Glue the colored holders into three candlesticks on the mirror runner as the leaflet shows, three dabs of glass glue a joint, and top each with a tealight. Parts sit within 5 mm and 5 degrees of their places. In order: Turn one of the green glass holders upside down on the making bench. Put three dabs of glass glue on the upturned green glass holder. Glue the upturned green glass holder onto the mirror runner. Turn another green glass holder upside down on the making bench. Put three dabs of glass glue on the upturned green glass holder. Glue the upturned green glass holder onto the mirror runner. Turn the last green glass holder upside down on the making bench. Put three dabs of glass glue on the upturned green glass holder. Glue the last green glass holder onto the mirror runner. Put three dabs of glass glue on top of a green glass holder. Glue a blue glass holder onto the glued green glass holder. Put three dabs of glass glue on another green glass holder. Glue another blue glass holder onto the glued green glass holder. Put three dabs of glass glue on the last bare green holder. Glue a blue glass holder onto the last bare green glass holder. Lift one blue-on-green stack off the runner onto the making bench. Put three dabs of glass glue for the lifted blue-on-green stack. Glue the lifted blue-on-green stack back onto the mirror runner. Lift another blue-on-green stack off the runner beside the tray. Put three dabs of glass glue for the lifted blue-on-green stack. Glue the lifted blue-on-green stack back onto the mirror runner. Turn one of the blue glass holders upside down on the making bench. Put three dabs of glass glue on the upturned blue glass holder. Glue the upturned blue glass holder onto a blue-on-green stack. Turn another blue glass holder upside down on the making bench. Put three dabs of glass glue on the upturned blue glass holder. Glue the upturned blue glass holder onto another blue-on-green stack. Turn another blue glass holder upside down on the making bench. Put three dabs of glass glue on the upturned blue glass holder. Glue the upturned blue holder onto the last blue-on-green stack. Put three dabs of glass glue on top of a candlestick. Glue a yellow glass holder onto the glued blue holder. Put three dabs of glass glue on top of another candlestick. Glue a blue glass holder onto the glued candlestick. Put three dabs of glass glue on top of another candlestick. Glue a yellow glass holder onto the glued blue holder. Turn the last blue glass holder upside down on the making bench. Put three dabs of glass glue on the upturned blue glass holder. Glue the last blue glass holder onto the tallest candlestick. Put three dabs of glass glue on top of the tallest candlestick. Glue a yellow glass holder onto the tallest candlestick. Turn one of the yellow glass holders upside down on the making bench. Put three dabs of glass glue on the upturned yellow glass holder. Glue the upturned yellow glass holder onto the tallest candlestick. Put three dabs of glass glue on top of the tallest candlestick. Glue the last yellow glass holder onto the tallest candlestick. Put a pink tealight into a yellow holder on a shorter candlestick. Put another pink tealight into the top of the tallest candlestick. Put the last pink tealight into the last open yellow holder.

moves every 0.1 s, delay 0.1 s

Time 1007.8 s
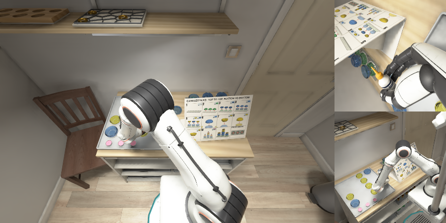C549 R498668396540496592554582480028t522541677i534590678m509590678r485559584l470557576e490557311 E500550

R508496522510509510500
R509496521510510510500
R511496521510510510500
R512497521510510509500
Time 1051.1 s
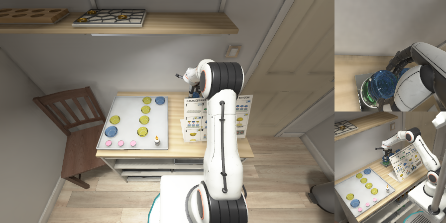C549 R555679449501600501564499577076t521518677i534616678m509614678r486560580l469560572e538557334 E500550

R499502500
R499502500
R499501500
R500502499
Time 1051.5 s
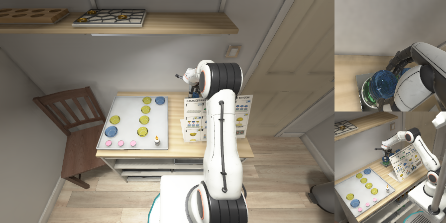C549 R554680449501600500564499577076t521518677i534616678m509614678r486560580l469560572e538558335 E500550

R500502499
R500501499
R500501499
R501501499
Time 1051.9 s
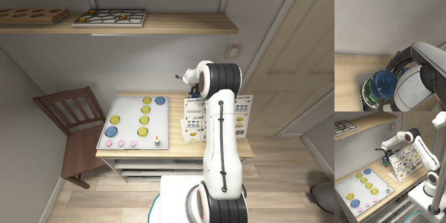C549 R554681449501600500564499577076t521518677i534616678m509614678r486560580l469560572e538559335 E500550

R501502499
R501502499
R500499499
hold
R501499499
hold
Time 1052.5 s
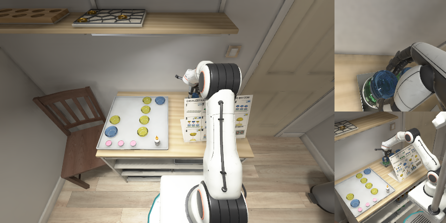C549 R554682449501600501564499577076t522518677i534616678m509614678r486560580l469560572e538559335 E500550

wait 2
R501499499500502500500
R501500498500504500500
R501500498500505500500
R501500499500505500500
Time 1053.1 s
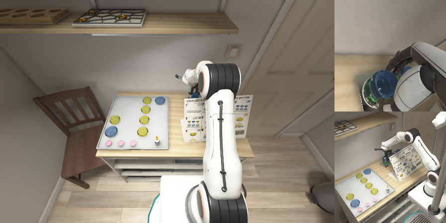C549 R554682449501600501567499574075t521518677i534616678m509614678r486560580l469560572e538559336 E500550

R501501499500505500500
R501501499500505500500t503514499i498494500m500495500r499501499
R501501498500505500500
R501501498500504500500
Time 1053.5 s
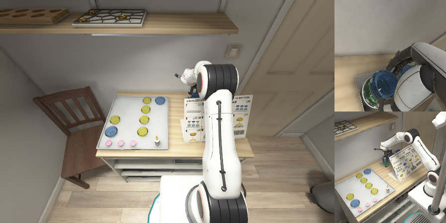C549 R555682449501600501572499569075t520518677i534615678m509614678r486560579l469560572e537560336 E500550

R501501498500503500500
hold
hold
hold
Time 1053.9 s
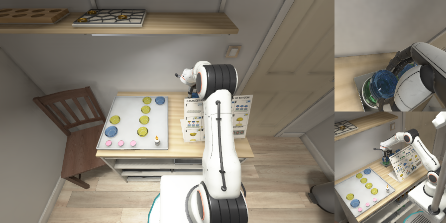C549 R555682449501600501574498567075t521518677i533616678m509614678r485561579l469560572e537560337 E500550

hold
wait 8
R501502499499497500500t502517498i499491499m500493499
R501503499499493500500t502518498m500492499
R501503499500491500500
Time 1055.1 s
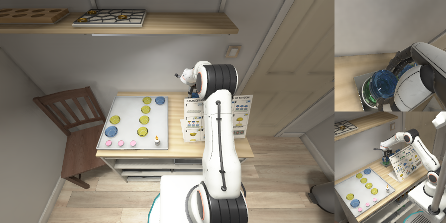C549 R555682449501600501572499570075t523518677i533616678m509613678r485561579l469560572e537560337 E500550

R500504499500491500500
R500504498500490500500
R500504498500490501500t497518498m500494499
R501504498500494501500
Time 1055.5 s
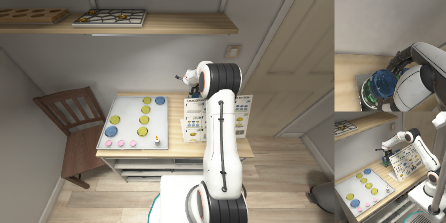C549 R555682450501600501562498578075t526519677i533616678m509613678r485561579l469560572e538559336 E500550

R500504498t495518498
hold
hold
hold
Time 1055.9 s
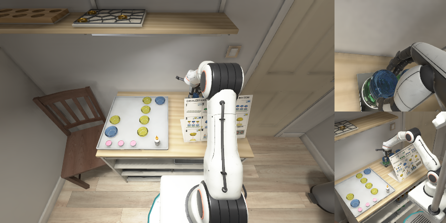C549 R555682450501600501560499580075t523519676i533616678m508614678r485561579l469560572e539558335 E500550

hold
hold
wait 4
R501504497500503500500
R501504497500508500500
